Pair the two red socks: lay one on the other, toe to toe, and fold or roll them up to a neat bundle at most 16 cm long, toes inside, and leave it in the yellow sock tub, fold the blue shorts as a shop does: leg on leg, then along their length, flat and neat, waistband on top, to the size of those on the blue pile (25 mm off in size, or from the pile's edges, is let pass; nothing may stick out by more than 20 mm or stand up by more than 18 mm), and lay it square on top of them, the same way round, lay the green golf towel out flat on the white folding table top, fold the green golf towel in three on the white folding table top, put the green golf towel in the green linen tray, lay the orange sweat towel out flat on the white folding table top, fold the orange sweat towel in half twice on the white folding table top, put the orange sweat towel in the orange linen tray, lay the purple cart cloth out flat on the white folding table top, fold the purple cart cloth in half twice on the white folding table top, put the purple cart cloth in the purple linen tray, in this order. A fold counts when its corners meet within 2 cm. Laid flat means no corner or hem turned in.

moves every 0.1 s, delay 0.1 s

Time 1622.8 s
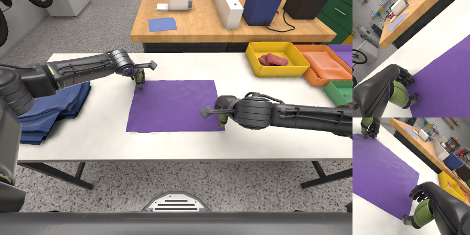C555 R542611331500600507500493600050t515514624i521579626m504580626r487580621l473582610e618562287 L460622386500600500500500400030t515476624i521431626m504431625r487430621l472428609e408555306 E500555

R500478514t500501500i500499500m500499500 L499483500t500502500i500498500r500498500l500498500
R500480518499500500500t500505500i500497500m500498500 L500482499
R500483523t500499500i500499500 L500483499t500502501m500499500r500498500l500499500
R500485527499500500500i500500499 L499484501
R501486530i500501500l500499500 L499484502t500502500i500499500r500498500l500499500
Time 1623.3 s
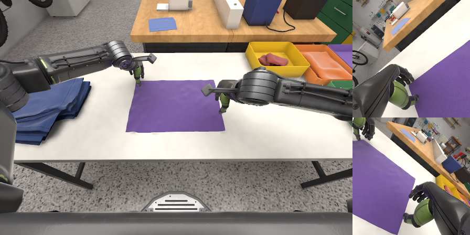C555 R542602340500600505500495600043t515519624i521576626m504577626r487578621l473580610e616557290 L460614386499600501499501400036t515478624i521427626m504428625r487428621l472425609e408552306 E500555

R501488532499500500500 L499484503r500499500
R501489533 L499485503m500499500r500499500l500498500
R501491534e488493512 L499486503499500500500
R500493534500500500500i500499500r500499500 L499486503t500501500i500499500r500499500
R500495534 L499487503
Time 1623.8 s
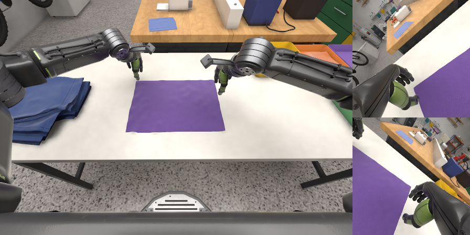C555 R543596358500600503500497600045t515517624i521577626m504577626r487578621l472579610e611554296 L460606388500600500499500400039t515480624i521426626m504426625r487426621l472424609e408549306 E500555

R500498533500500500500t500501500m500499500l500499500 L499489503m500499500
R501498533500501500500 L499489504
R501498532i500499500r500499500 L499489504r500499500l500499500
R500499532500500500500 L499489505
R500500531 L499490505
